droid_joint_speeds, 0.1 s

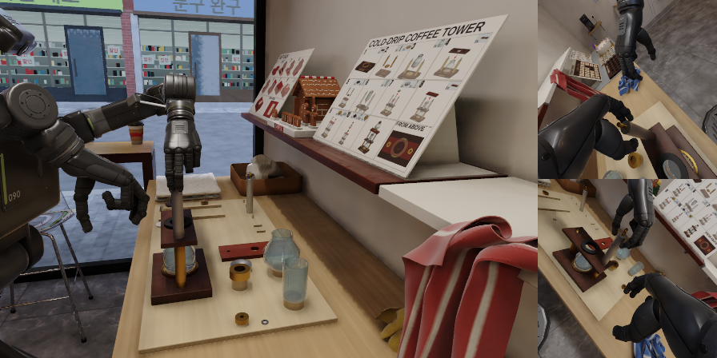R joints 138 68 -110 136 95 -62 35, 362 -180 1033, 0 1 -100, 82 57 0, 63, tips 15 8 125, 24 85 126, 6 86 126, -10 40 66, -22 39 59. L joints 116 30 -91 101 113 -60 -6, 435 -12 1054, 0 2 -100, -23 97 2, 31, tips 14 -23 124, 24 -69 126, 7 -68 125, -10 -41 57, -22 -41 52. Torso joints 235. Base. Camera 642 -770 1281, 0 96 -27, 100 1 2

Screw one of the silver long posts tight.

[0.00, 0.00, 0.00, 0.00, 0.00, 0.00, 0.00, 0.35, 0.000, 0.000, 0.000, 0.000, 0.000, 0.000, 0.000, 0.000, 0.000, 0.000, 0.000, 0.000, 0.000, 0.000, 0.000, 0.60, -0.09, -0.53, 0.50, -1.05, 0.18, 2.54, 0.67, 0.000, 0.000, 0.000, 0.000, 0.000, 0.000, 0.000, 0.000, 0.000, 0.001, 0.012, 0.000, -0.001, -0.004, -0.014, -0.001, 0.000, 0.000, 0.00]
